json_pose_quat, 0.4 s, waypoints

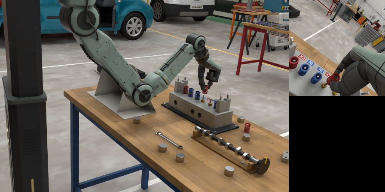R 735 109 1029, 0 0 -100, 98 18 0, 8, tips 19 38 148, 21 76 149, 8 53 76, -13 51 68. Base. Camera -233 -1195 1549, 41 84 -35, 91 -42 7
{"arm": {"position": [0.735, 0.109, 1.029], "rotation": [0.001, 0.641, 0.768, 0.000], "gripper": 0.008, "thumb": [0.019, 0.038, 0.148], "index": [0.021, 0.076, 0.149], "middle": [0.008, 0.053, 0.076], "ring": [-0.013, 0.051, 0.068]}, "base": [0.000, 0.000, 0.000]}

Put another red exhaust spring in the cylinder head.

{"arm": {"position": [0.734, 0.109, 1.026], "rotation": [0.000, 0.641, 0.768, -0.001], "gripper": 0.000, "thumb": [0.022, 0.056, 0.143], "index": [0.024, 0.060, 0.144], "ring": [-0.013, 0.051, 0.067]}}
